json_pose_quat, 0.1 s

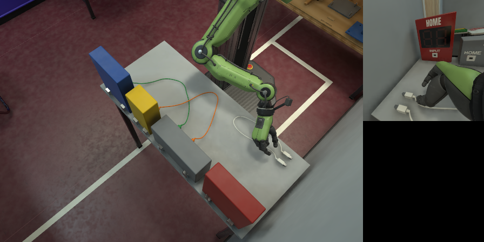R 488 -465 54, 65 7 -75, 12 -99 2, 16, tips 15 25 125, 15 68 125, 7 44 74, -10 40 66. Camera 549 -933 1029, -35 26 -90, 65 76 -3
{"arm": {"position": [0.488, -0.465, 0.054], "rotation": [0.014, -0.934, -0.061, -0.351], "gripper": 0.016, "thumb": [0.015, 0.025, 0.125], "index": [0.015, 0.068, 0.125], "middle": [0.007, 0.044, 0.074], "ring": [-0.010, 0.040, 0.066]}}

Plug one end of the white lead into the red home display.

{"arm": {"position": [0.498, -0.465, 0.053], "rotation": [0.014, -0.934, -0.061, -0.352], "gripper": 0.015, "thumb": [0.015, 0.026, 0.125], "index": [0.015, 0.069, 0.125]}}
